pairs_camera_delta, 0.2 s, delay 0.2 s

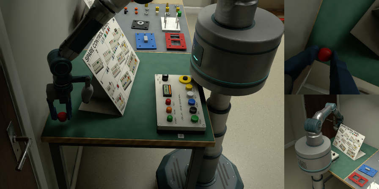R -293 82 1228, -5 77 64, 98 -8 16, 38. Base. Camera 911, 4 -77 -64

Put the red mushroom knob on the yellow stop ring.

position x=+87 y=-3 z=-37 rotation rx=+0.7 ry=-5.3 rz=-5.2 grip=-38 | base forward=+0 left=+0 turn_left=+0.0
